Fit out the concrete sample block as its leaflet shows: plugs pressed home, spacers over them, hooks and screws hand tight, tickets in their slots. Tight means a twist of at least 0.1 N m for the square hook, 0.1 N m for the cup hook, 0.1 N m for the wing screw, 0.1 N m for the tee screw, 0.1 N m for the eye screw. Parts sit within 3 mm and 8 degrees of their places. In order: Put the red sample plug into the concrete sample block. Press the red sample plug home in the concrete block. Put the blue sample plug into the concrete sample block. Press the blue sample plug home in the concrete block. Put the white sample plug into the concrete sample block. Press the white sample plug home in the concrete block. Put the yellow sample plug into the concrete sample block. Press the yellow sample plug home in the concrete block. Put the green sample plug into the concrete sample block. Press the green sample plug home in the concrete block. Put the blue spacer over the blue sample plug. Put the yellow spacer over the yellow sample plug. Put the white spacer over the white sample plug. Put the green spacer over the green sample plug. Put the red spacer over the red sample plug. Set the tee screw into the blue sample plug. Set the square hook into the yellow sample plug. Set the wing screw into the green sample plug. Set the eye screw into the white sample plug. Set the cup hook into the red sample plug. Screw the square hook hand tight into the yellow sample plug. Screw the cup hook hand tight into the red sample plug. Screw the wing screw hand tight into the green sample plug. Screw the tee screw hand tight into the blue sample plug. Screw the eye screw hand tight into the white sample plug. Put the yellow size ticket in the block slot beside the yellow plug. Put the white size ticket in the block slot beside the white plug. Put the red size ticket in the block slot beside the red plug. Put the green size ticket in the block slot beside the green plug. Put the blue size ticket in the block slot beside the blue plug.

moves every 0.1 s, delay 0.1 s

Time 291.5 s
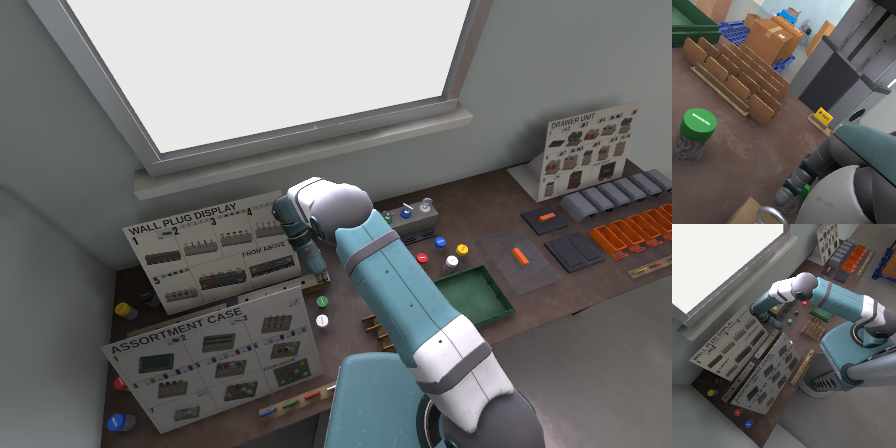C555 R486708351512599505540499409014t515526624i515567626m507543574e500593321

R501508500
R501503500500500500500
hold
R500499500
hold
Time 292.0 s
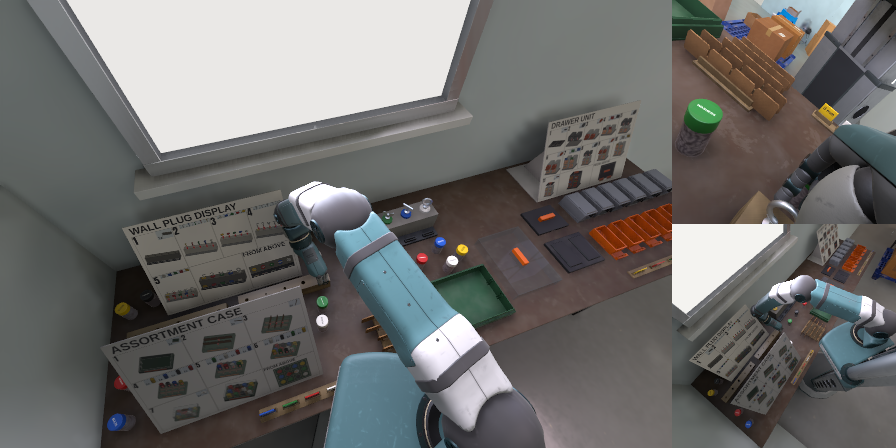C555 R486710352512599505540500408014t515526624i515567626m507543574e500595322

hold
R498500500t500505500i500494500
R497499500
Rt500505500i500494500
Rt500504500i501494500
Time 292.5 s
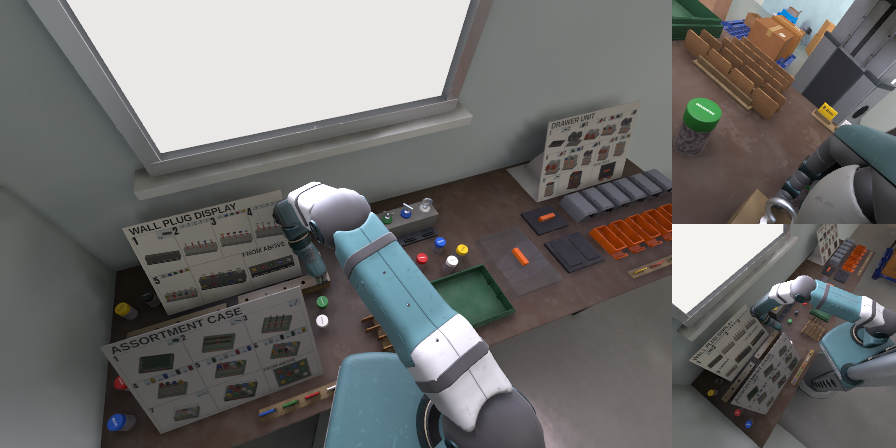C555 R486709352512599505541500409008t515530624i515562626m507543574e499595321

Rt500504500i501494500
Rt500504500i501494500
Rt500504500i501494500
Rt500505500i501494499
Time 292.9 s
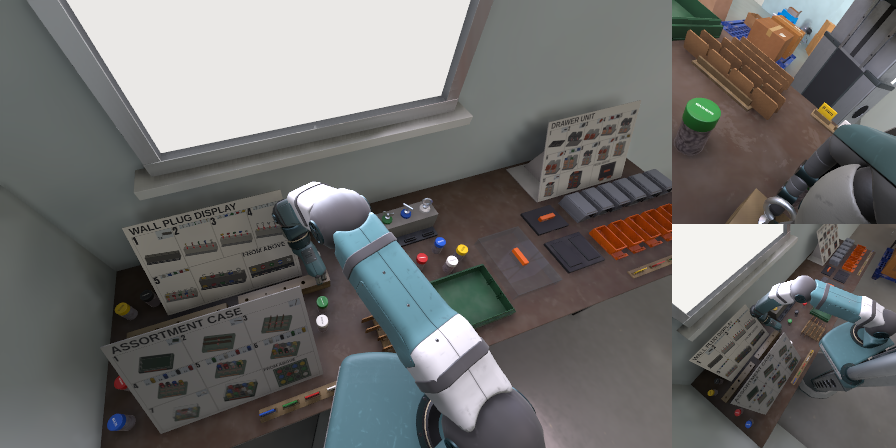C555 R486709352512599505541500409000t515535624i516556626m507543574e499595321

Rt500505500
R500498500t500502499i500496499
R499496500t501506498i501492498m500500498
R499492500t501506497i501491497m500500497
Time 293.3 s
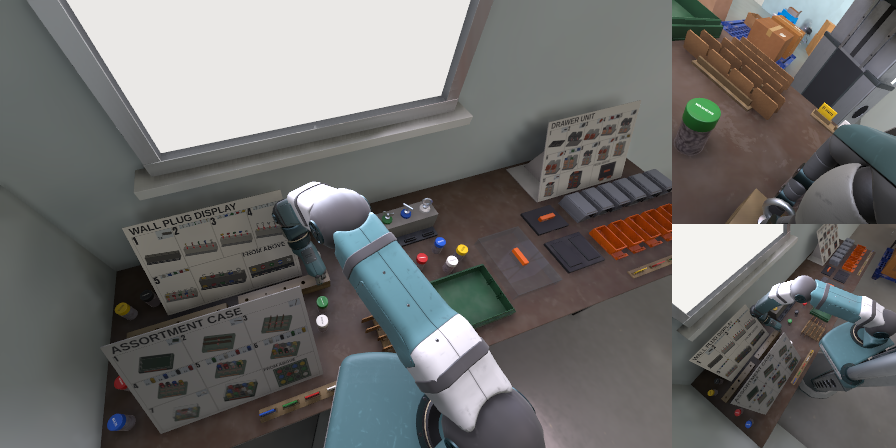C555 R486709352512599505541500409000t515537625i516553626m507544574e499595321

R500488500500500500500t501508498i502491497m500500497
R501484499m500500497
R501481499i501493498m500500497
R501481499m500500497
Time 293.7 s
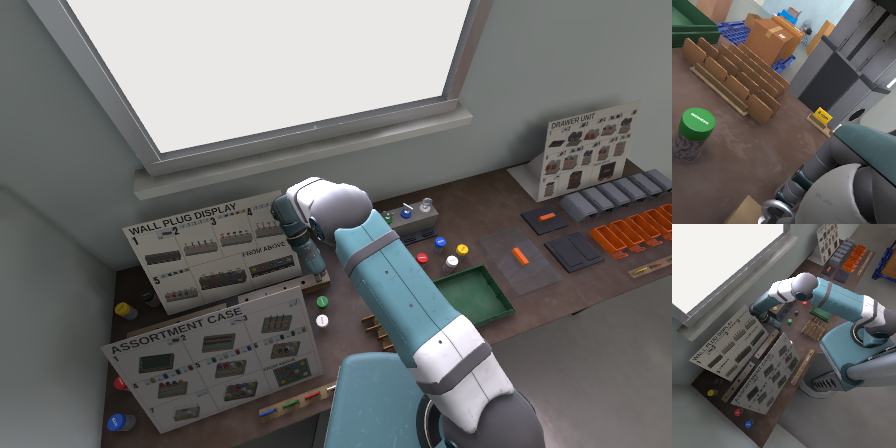C555 R486703351512599505541500409000t515537625i517552626m507544570e500589320

R501484500
R500491500i501492497m500500497
hold
hold
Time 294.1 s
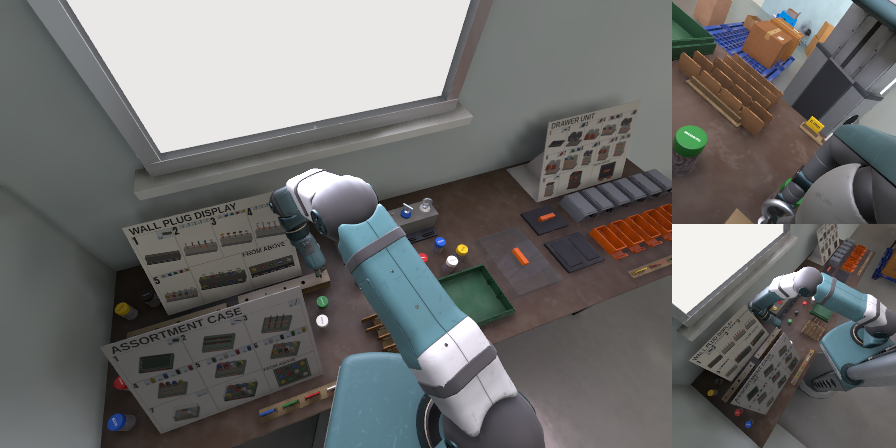C555 R486698351512599505541500409000t515537625i516552626m507544566e500586319

Rm500501498
R501500500501501500500
R503497497505505498500
R505495494509510497500
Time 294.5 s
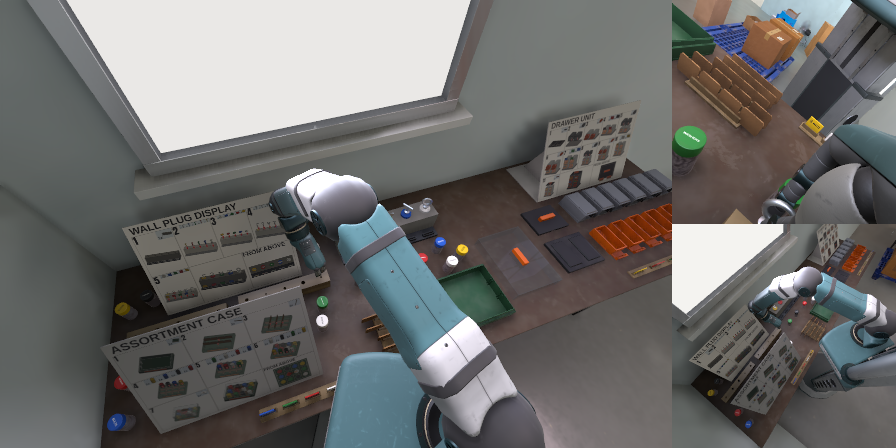C555 R486698351512599506539501408000t515537625i516552626m507545564e501584319

R506493492513516495500
R507493492516521494500
R508492493517524495500
R509492494517525496500
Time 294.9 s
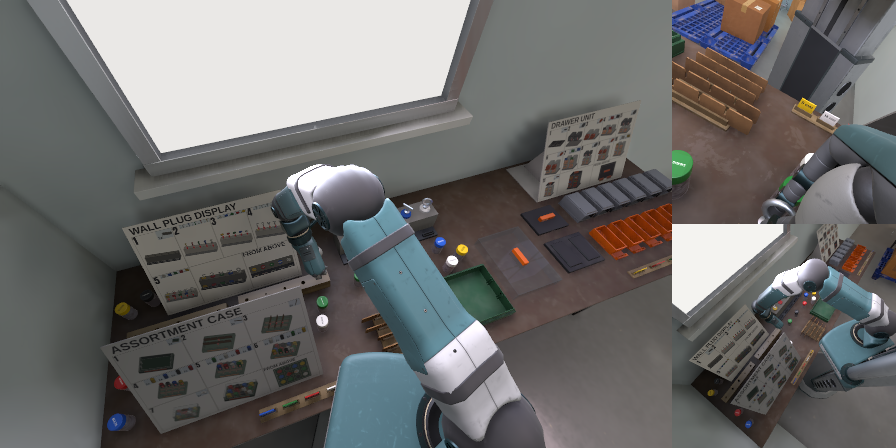C555 R489695348524595522514519403000t515537625i517552626m507545564e503574314

R509492494517526497500
R509492495516527498500
R510492497514527499500
R510492499513527499500
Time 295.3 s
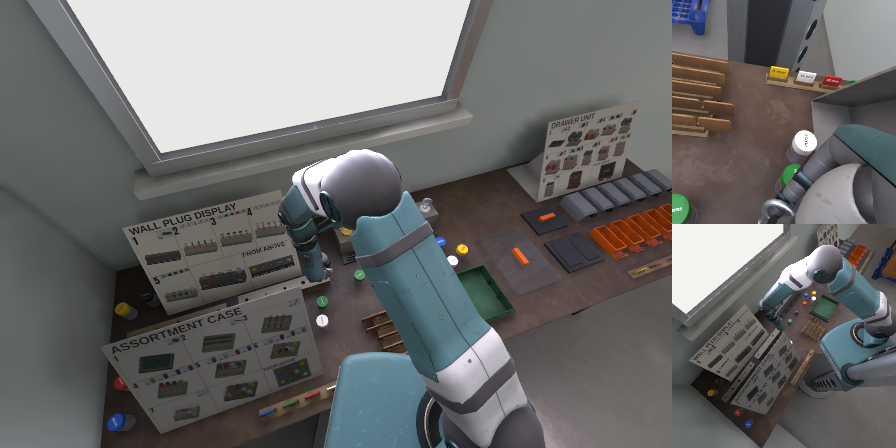C555 R493691346539586532478543412000t515537625i517552626m507545564e507564310

R509492501512527500500
R509493503512528501500
R509493506512529502500
R509493509511529503500
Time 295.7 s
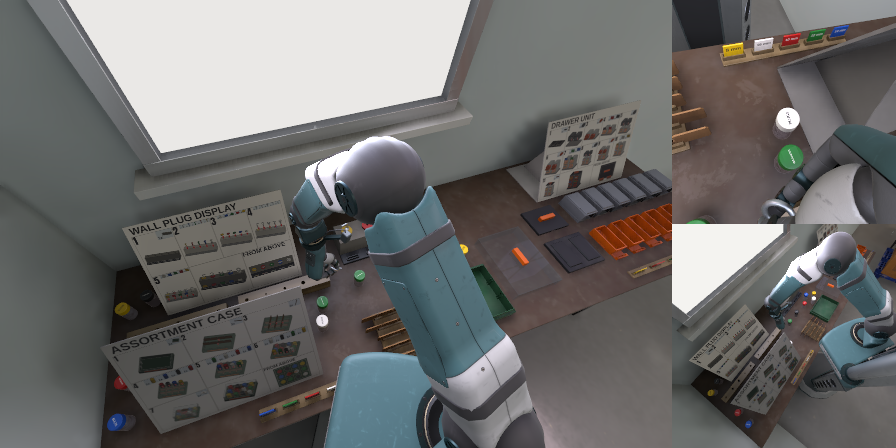C555 R497688347552581528446557438000t515537625i517552626m507545564e512558308

R509493511510528503500
R508493513509528504500
R508494514509529504500
R508494517509529505500i501493498
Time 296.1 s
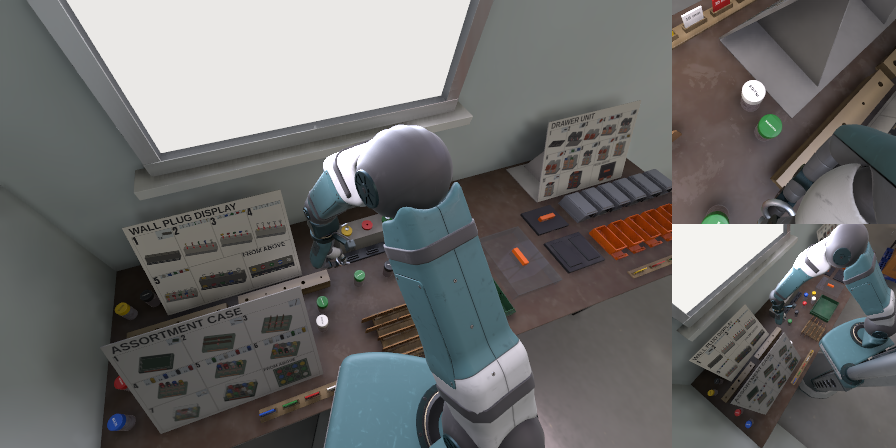C555 R501685351558580516424560477000t515537625i517552626m507545564e517554307

R508495519508529506500
R509495521508529506500
R510496523508529507500
R510497524508528507500
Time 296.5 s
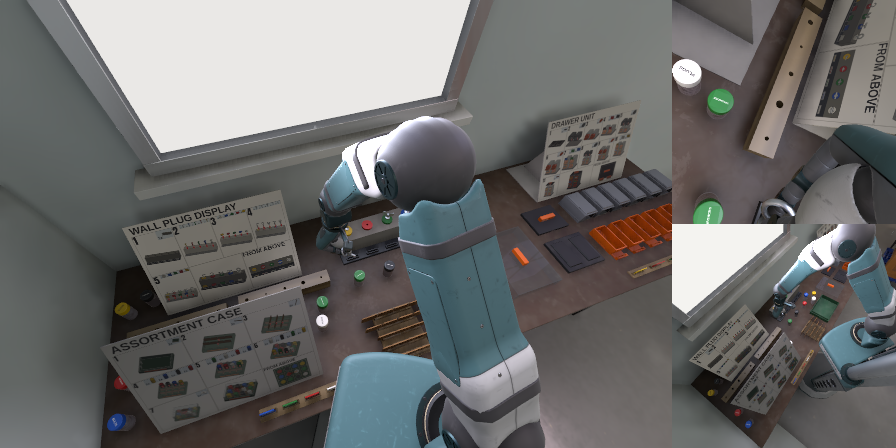C555 R505683360555584500418554520000t515537625i516552626m507545564e522553308

R511497526507528508500
R512497527507528508500
R513498527508528509500
R514498526508528510500
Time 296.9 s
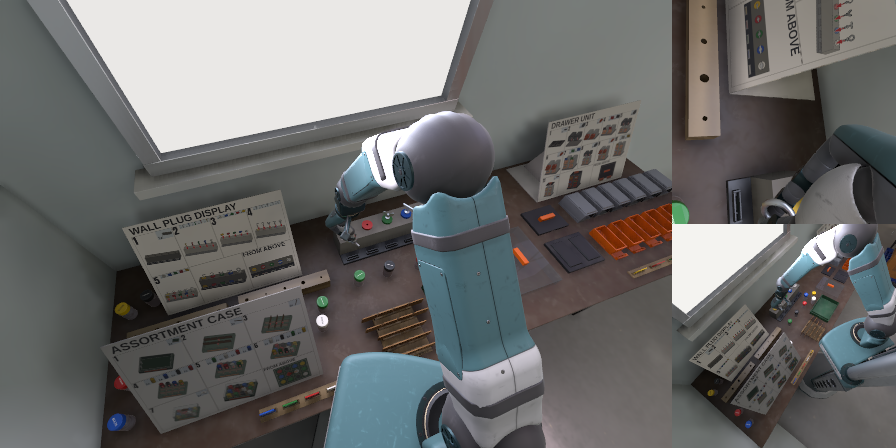C555 R509682370542590488430540559000t515537625i516552626m507545564e527554310

R515497525507528511500
R516497523507527511500
R517498522508527512500
R518498521508527512500
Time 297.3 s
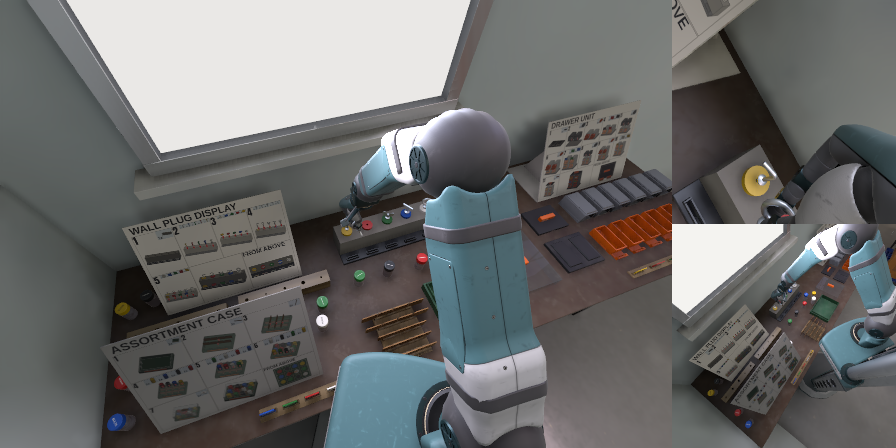C555 R514681381521597485457523587000t515537625i516552626m507545564e532554312

R518498521508526513500
R518498520508526514500
R518500519508525514500
R517502517507522513500
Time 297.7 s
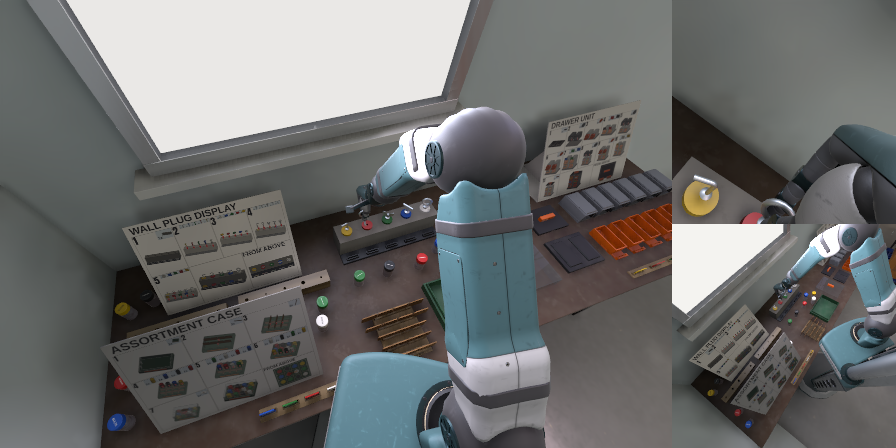C555 R521680390496600493492506599000t515537625i516552626m507545564e537556314

R512509510505513508500
R506515504503505503500
R502511501
R501504500
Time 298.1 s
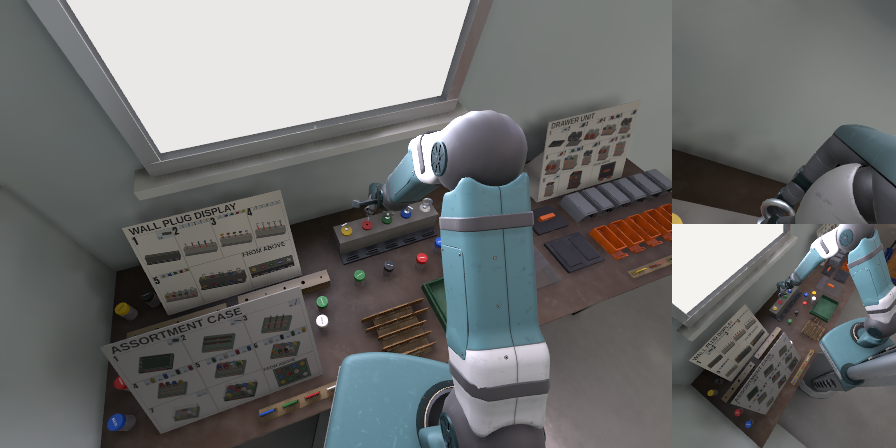C555 R524685394485599501509500600000t515537625i516552626m507545564e538559318

hold
hold
R500504499500501501500
R501509498501502502500
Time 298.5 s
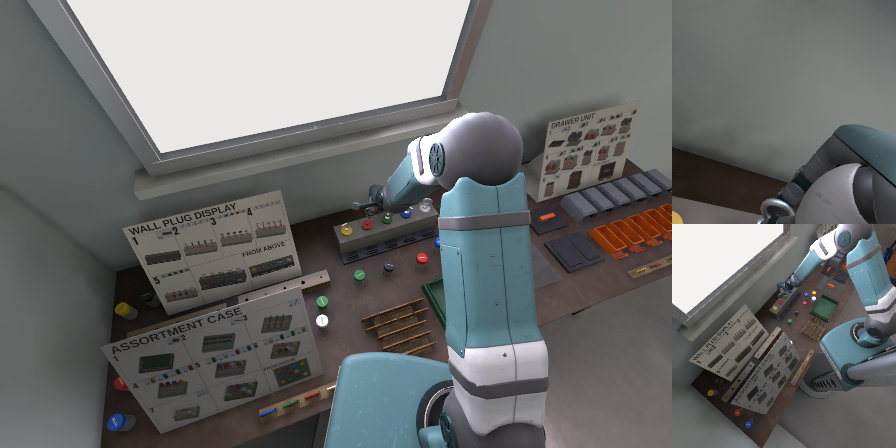C555 R525685394485599501509500600000t515537625i516552626m507545564e538560318

R501509499
R500508500
R499507501
R499507501
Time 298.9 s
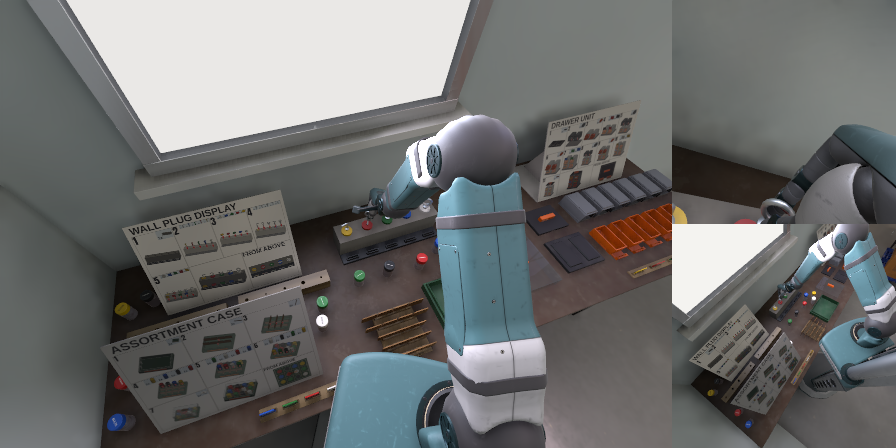C555 R524689394484599502511500599000t515537625i516552626m507545564e538562320

R500507500
R500506499
R500503500
R500501500
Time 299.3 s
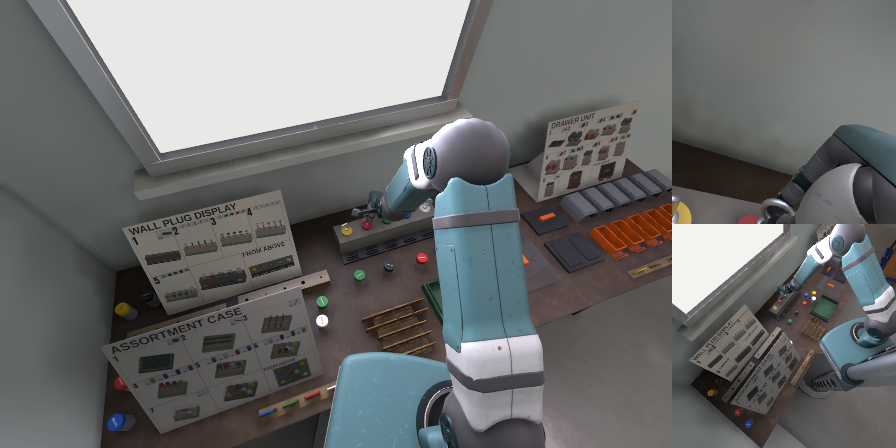C555 R524692394484599502511500599000t515537625i516552626m507545564e538564321

hold
hold
R499500500500495496500
R498501500500489492500
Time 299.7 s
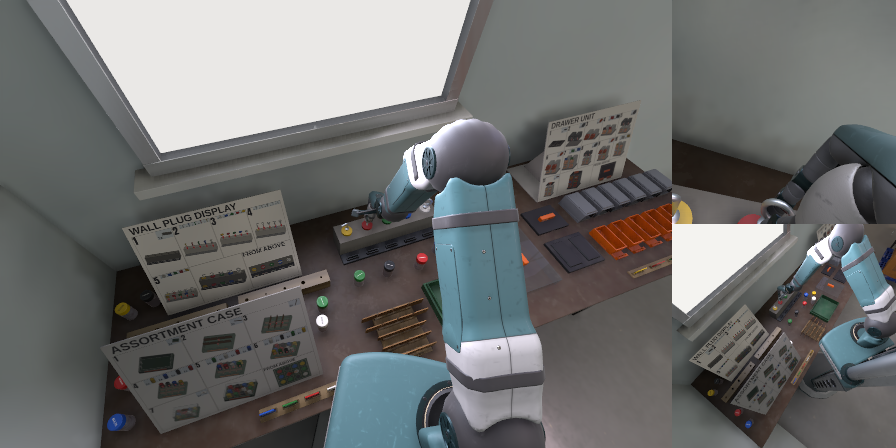C555 R524692394484599502510499600000t515537625i516552626m507545564e538564321

R498502500500486490500
R498502500500485489500
R498502500501484489500
R498502499502484489500
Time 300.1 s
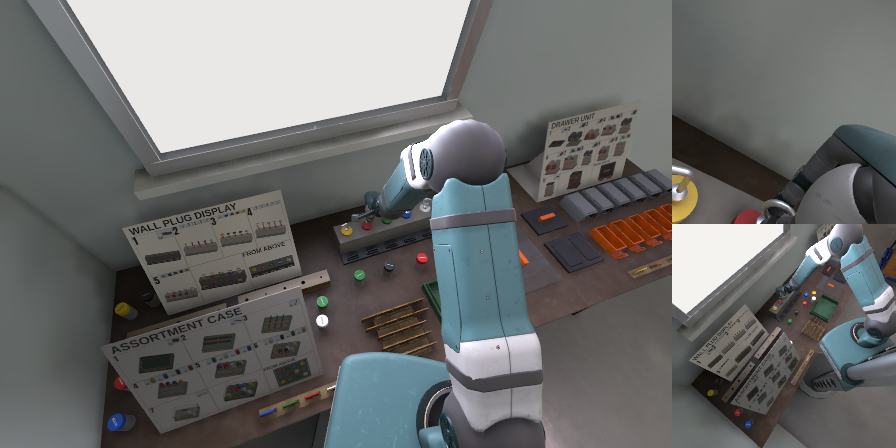C555 R524693394500600501488499599000t515537625i516552626m507545564e537565321

R498502498503484489500
R498503498504484489500
R499503498504484489500
R499503498504484488500
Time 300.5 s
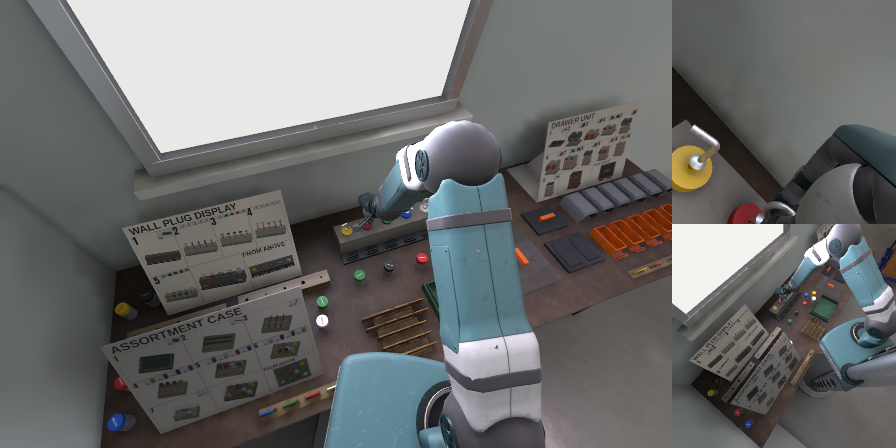C555 R524694394516598507464499593000t515537625i516552626m507545564e535565322

R498502498506484489500
R498502498507485489500
R498502497508485489500i501494498
R499502497508486489500t501505498i501495498m500500502
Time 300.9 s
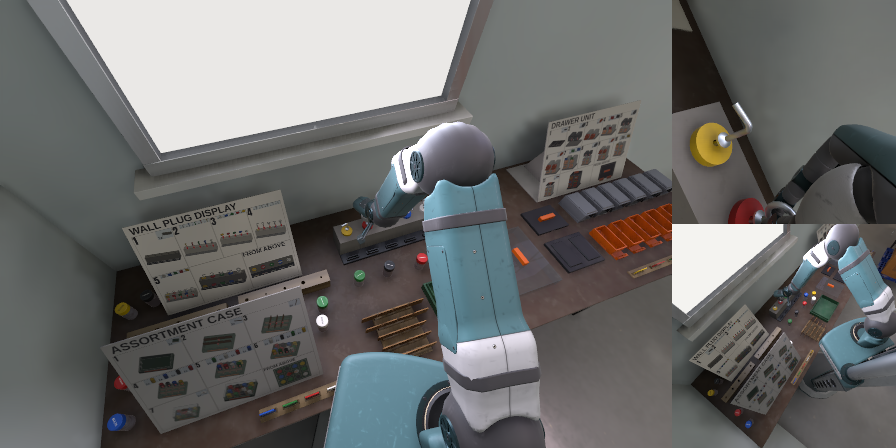C555 R524695394529593522443499582000t515537625i516552626m507545564e534566322

R499502498507489491500
R500502498505492493500t501506498m500499502
R501501499503495496500t501508498i501495499
R501501499t502509497i501494498
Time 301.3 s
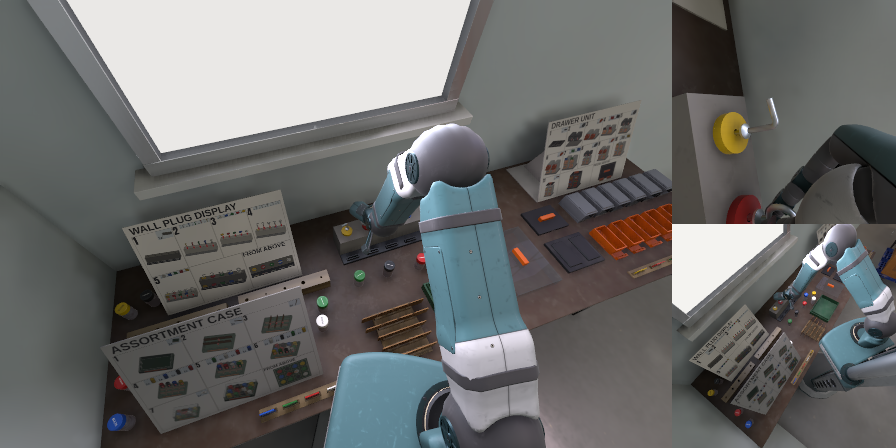C555 R524695393536586535431500572000t515536624i517551625m507544566e533567322

Rm500500499
Rt501506498i501494498
Rt500503499i500496499m500501500
Rt500501500i500498500m500500501
Rt500499500i500501500
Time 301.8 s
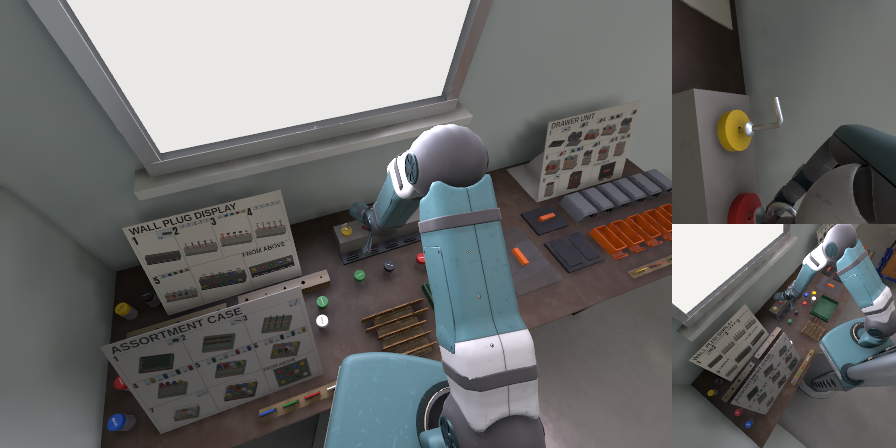C555 R524695393537586536430500572000t515538624i516554626m507544566e533567322

Rt500497500i500503500
Rt500495500i499506500
Rt501486500i499518499m500500503
Rt500490500i498521497m500500505
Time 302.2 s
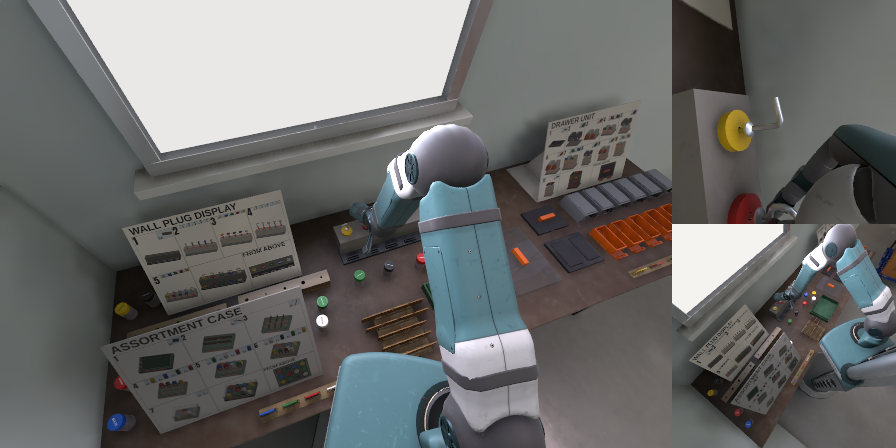C555 R524695393537586536430500572001t515533624i516555627m507544567e533567322

Rt500496500i499512497m500500506
Ri500502500m500499503
Rt500501500i500497501m499500502
Ri500496501
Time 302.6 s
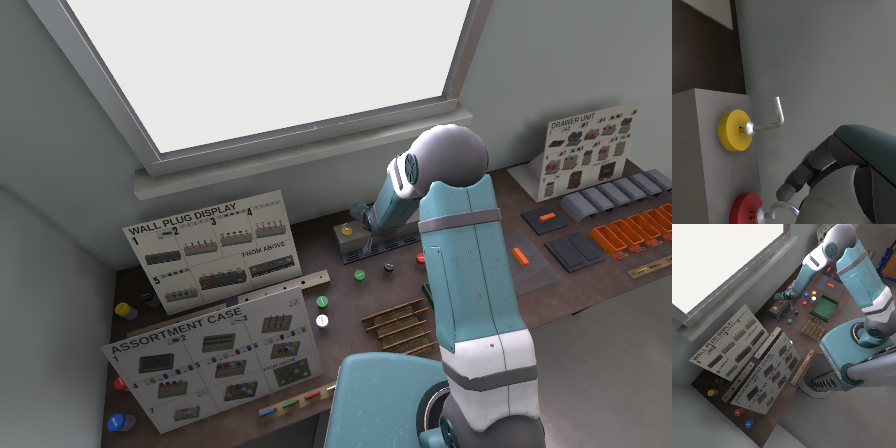C555 R524695393537586536430500572016t515526624i515570625m507543573e533567322

Ri500498500m500500501
R500499500m500500501
R500492500
R500485500
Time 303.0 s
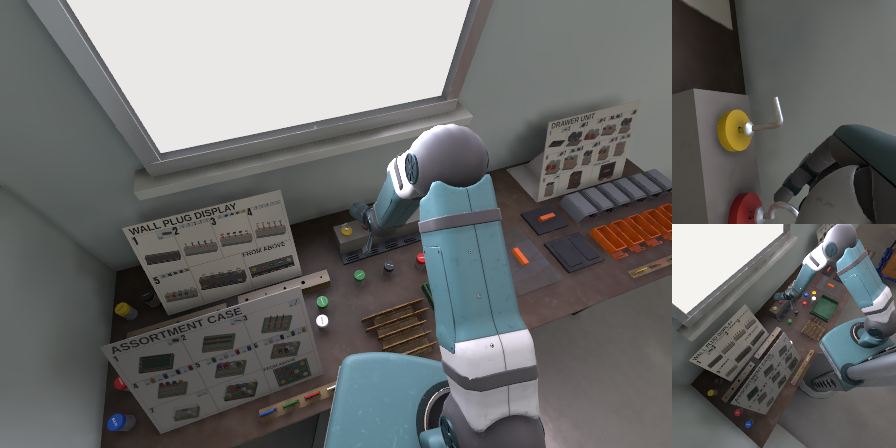C555 R524694393537586536430500572014t515526624i515568625m506543574e533566322

R501479501
R501478501
R501481500
R500486499
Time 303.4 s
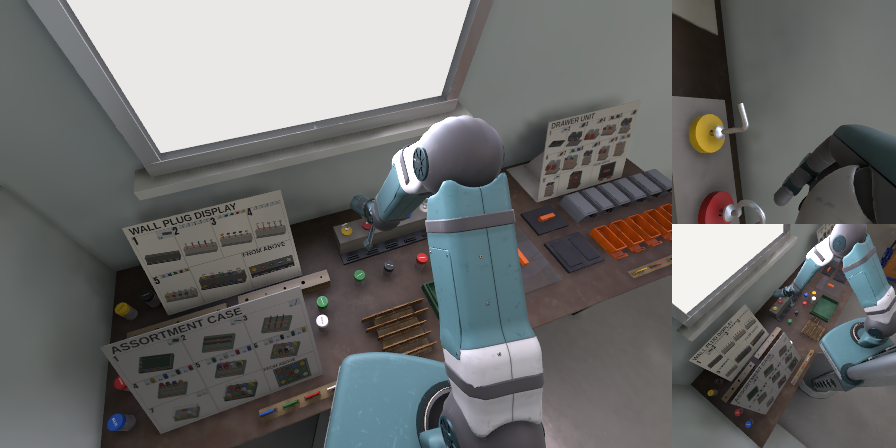C555 R524685393537586536430500572014t515526624i515568625m506543574e534559317

R500492500
hold
hold
hold
hold
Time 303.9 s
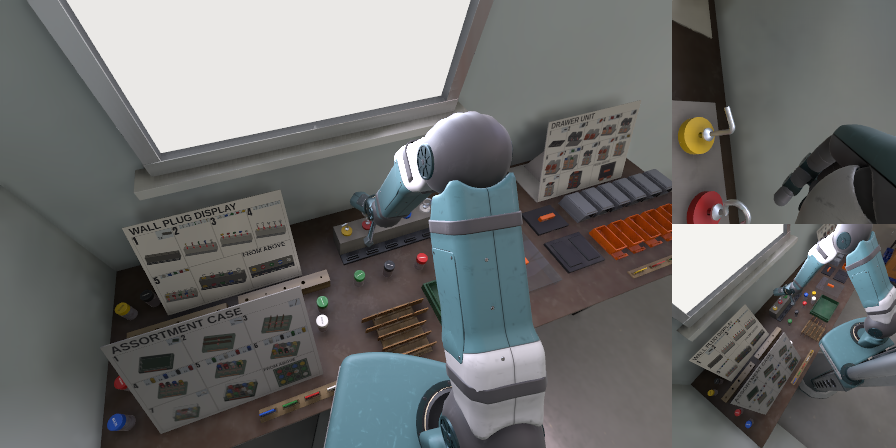C555 R524683393537586536430500572014t515526624i515568625m506543574e534558316

R497500499496504504500t500487500i500512500
R492500497491508508500
R488499497487512511500
R485499497484516512500
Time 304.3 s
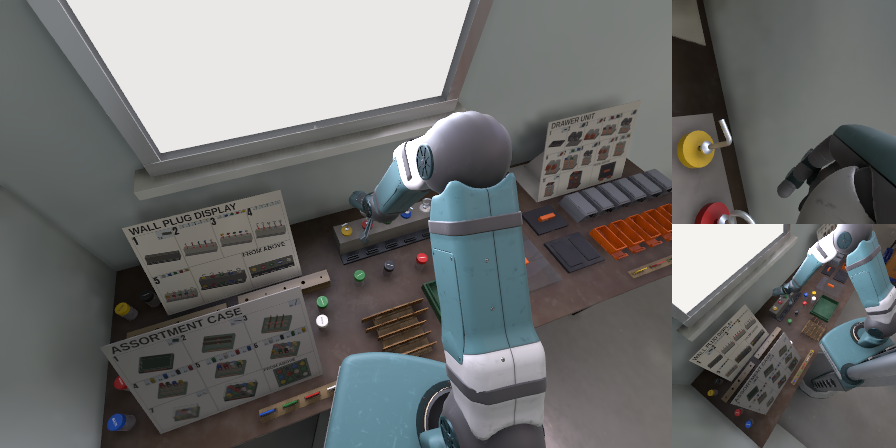C555 R520683392531593522439502579032t515515624i515579625m506543574e533557315

R483499496482519513500i500501500
R483500495482520512500
R484501495483520510500
R485501495485519508500
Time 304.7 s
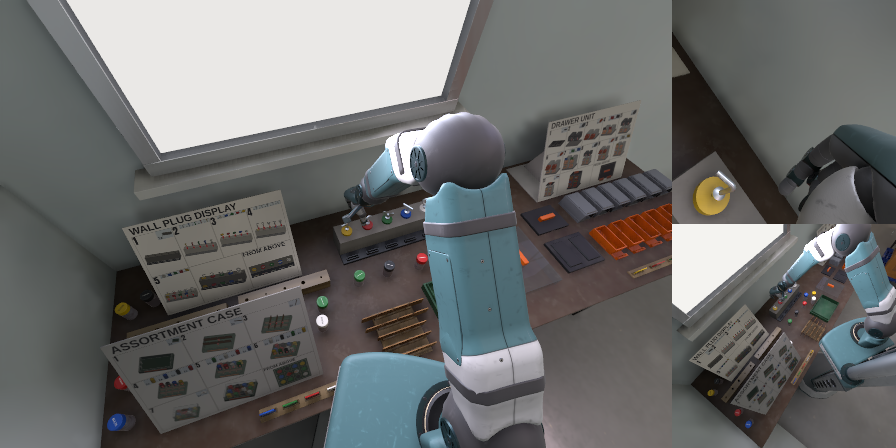C555 R513684389515598489463516592033t515513624i515580625m506543574e531558316

R488501496488515505500
R492500498492510503500
R496500499496505502500
R499500499
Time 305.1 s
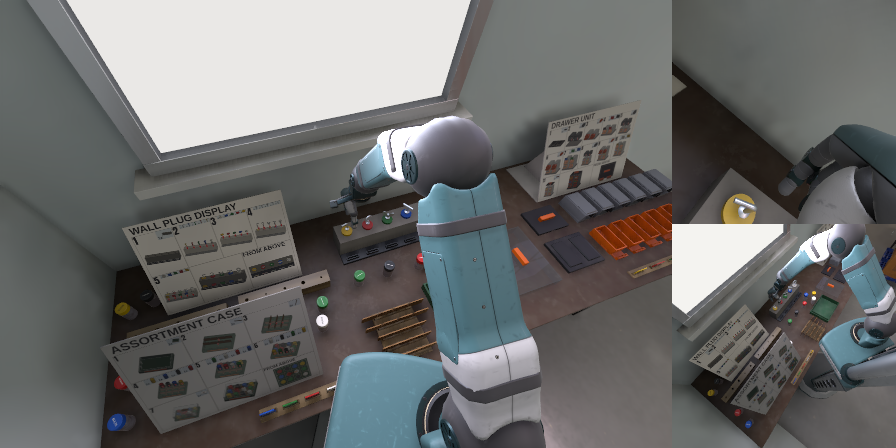C555 R509684387506597475477526594033t515513624i515580625m506543574e530560317

R500500499500500500500
hold
R500501502
R497507508
R494516514
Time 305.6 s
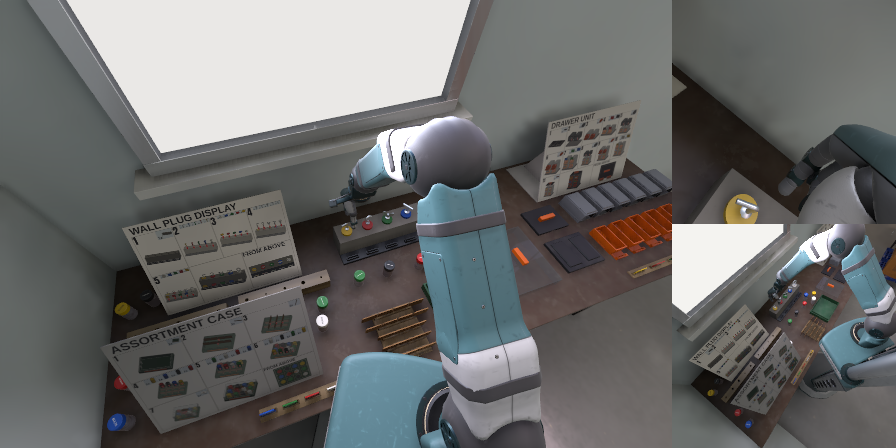C555 R509684388506597475477526594033t515513624i515580625m506543574e529562318

R494524514
R496529509
R498529503501499500500
R499525499
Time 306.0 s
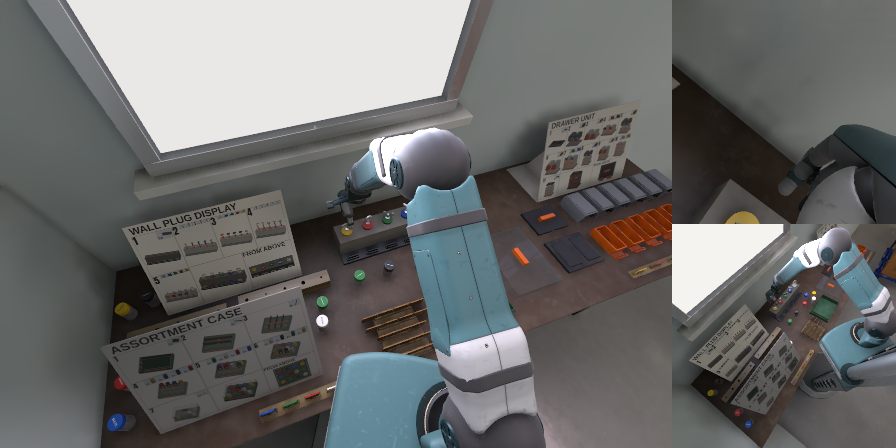C555 R507695393506596474477527594033t515513624i515580625m506543574e527572324

R499516499
R499509500
R500505501
R501504501
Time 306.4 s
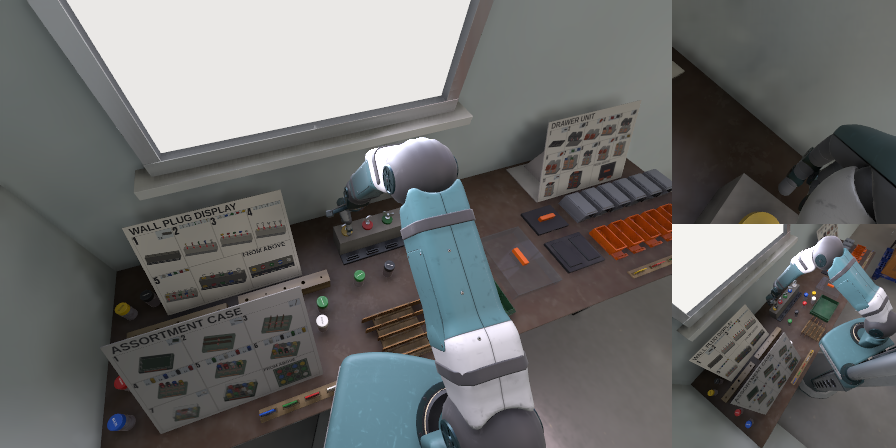C555 R506701393506597475476526594034t515512624i515580625m506543574e527575326

hold
Rt500503500
hold
hold
R501496499t500504501
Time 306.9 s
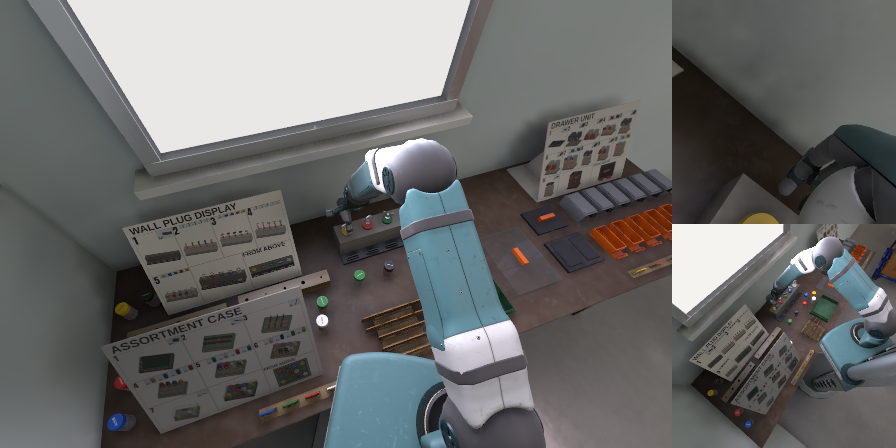C555 R506702393507596475476526594035t515511624i515580625m506543574e527575326

R502487497
R501478497
R498474497t500499500
R494483498500499500500
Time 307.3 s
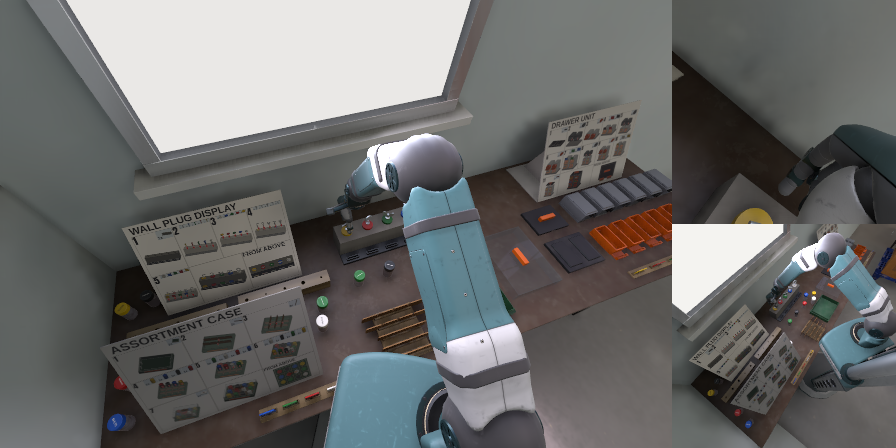C555 R506695392506597475476526594032t515515625i515580625m506543574e527569323

R491495499500498500500
R489500503500498500500
R488500507500498500500
R490500511
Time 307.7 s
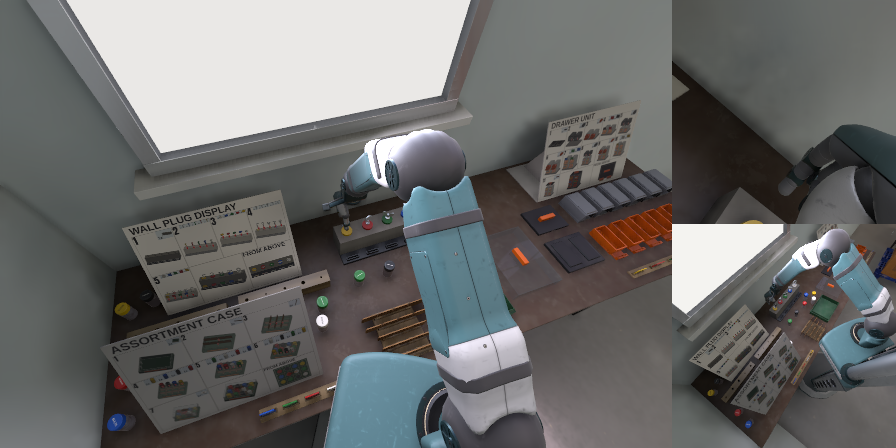C555 R503692392507597475474526593033t515513625i515580625m506543574e526569322

R493500514
R499500515
R504501514500501500500
R510500511500503500500
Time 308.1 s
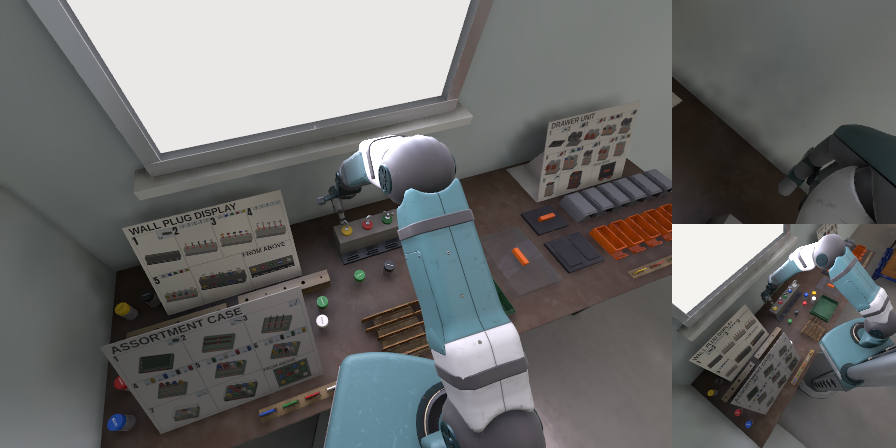C555 R501692398507597475474526593033t515513625i515580625m506543574e525573325

R514500508500503500500
R517501502500503500500
R517501497500503500500
R514500492
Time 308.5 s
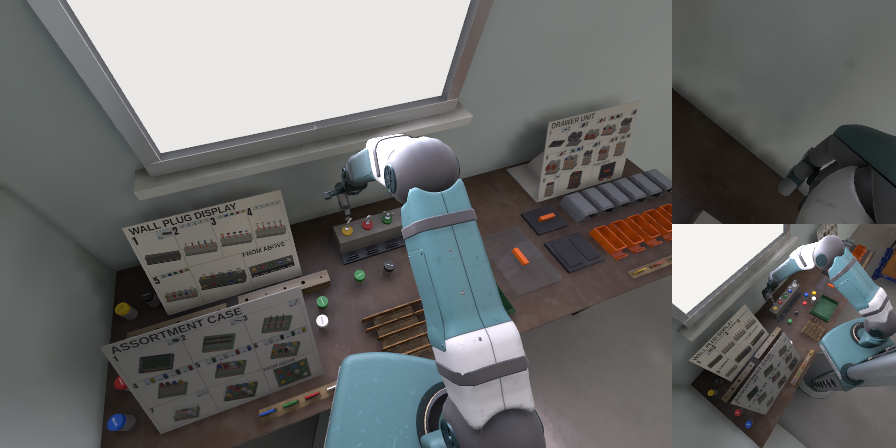C555 R507693401506597475478526594033t515513625i515580625m506543574e528573325

R510500489500501500500
R504500487
R499500485500499500500
R493499487500498500500
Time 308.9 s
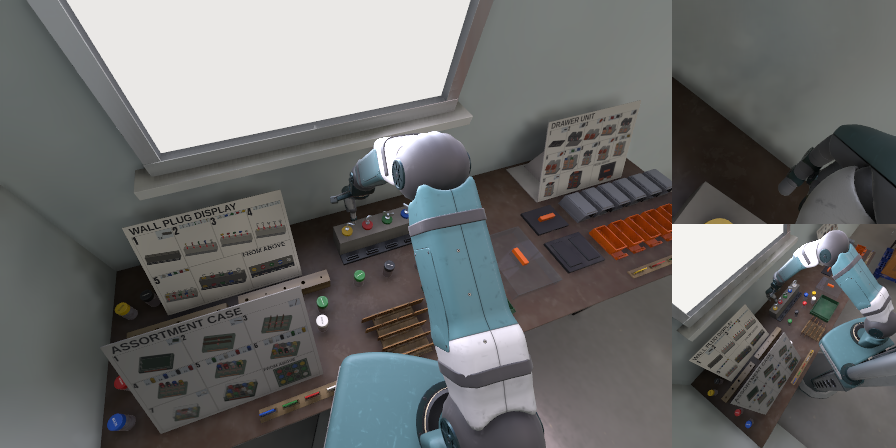C555 R510693396506597475479526594033t515513625i515580625m506543574e529570323

R488500490500497500500
R485500494500497500500
R484501498500497500500
R485501504500497500500
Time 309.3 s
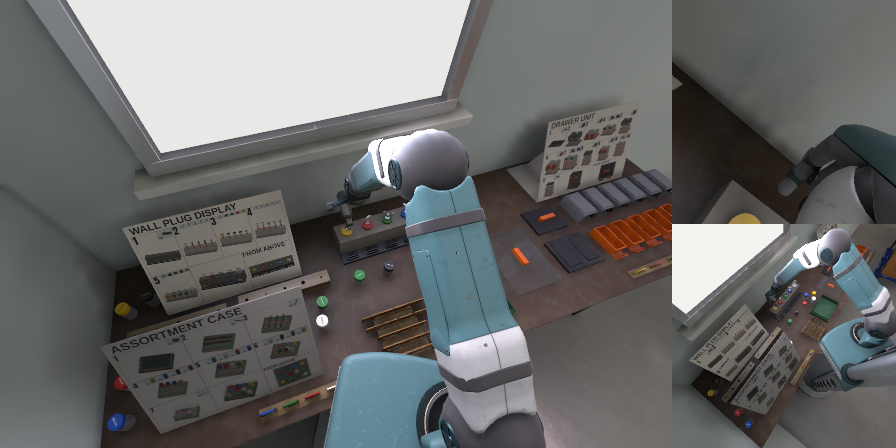C555 R504693392507597475475526593033t515513625i515580625m506543574e526569322

R488502509
R492501513
R497500515500501500500
R504500514500502500500
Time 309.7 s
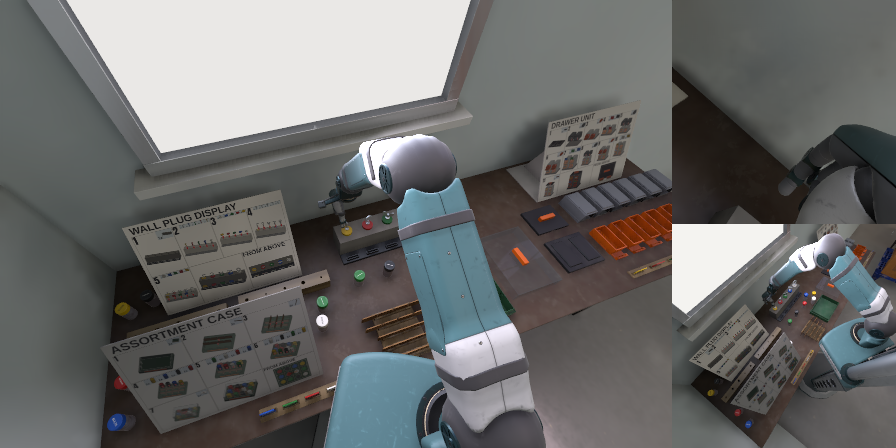C555 R500693397507597475473526593033t515513625i515580625m506543574e525573324

R510500513500502500500
R514501509500503500500
R516501504500503500500
R516499498501502500500
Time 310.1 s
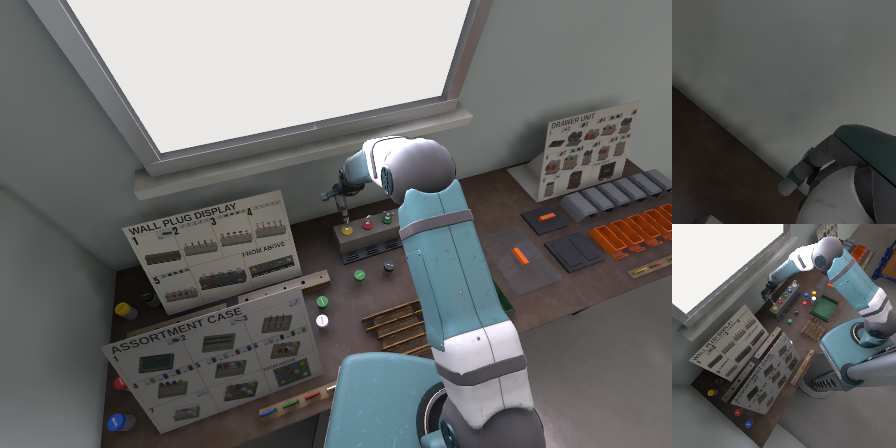C555 R505694401506596474477526594033t515513625i515580625m506543574e527575326

R514499492501502500500
R510500487
R506500485
R499500484500499500500
